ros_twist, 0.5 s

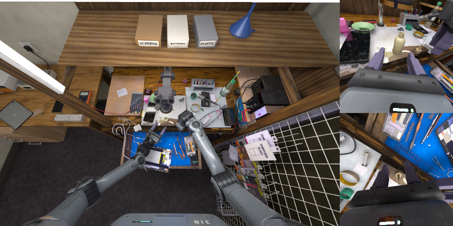R 450 -89 135, 0 0 -100, -71 71 0, 44. L 455 68 130, 84 -49 -26, -50 -86 0, 62. Base. Camera 216 0 1017, 36 0 -93, 1 -100 0

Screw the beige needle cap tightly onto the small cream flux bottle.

right_twist: {linear: {x: 0.057, y: 0.053, z: -0.036}, angular: {x: 0.00, y: 0.00, z: 0.00}}
right_gripper: {position: 0.044}
left_twist: {linear: {x: 0.077, y: -0.058, z: -0.019}, angular: {x: 0.00, y: 0.00, z: 0.02}}
left_gripper: {position: 0.062}
cmd_vel: {linear: {x: 0.000, y: 0.000}, angular: {z: 0.000}}
